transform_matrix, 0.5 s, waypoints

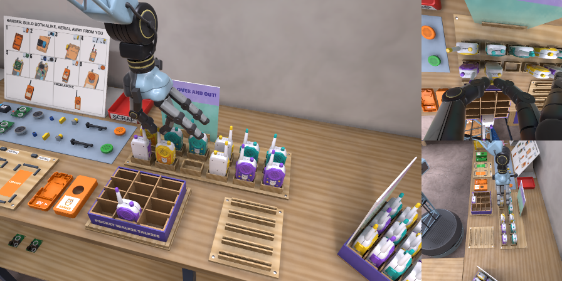R 709 331 145, 6 -9 -99, 47 -88 11, 5, tips 0 -15 176, 30 125 157, 0 13 179, -30 125 157. Camera 341 -167 650, 57 48 -67, 66 -75 3
matrix: 0.880 0.472 0.056 0.709 0.475 -0.875 -0.090 0.331 0.007 0.106 -0.994 0.145; gripper: 0.005; thumb: 0.000 -0.015 0.176; index: 0.030 0.125 0.157; middle: 0.000 0.013 0.179; ring: -0.030 0.125 0.157

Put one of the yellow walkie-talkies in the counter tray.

matrix: 0.880 0.472 0.056 0.681 0.475 -0.875 -0.090 0.328 0.007 0.106 -0.994 0.221; gripper: 0.000; thumb: 0.000 0.011 0.161; index: 0.030 0.110 0.169; middle: 0.000 -0.027 0.153; ring: -0.030 0.111 0.168
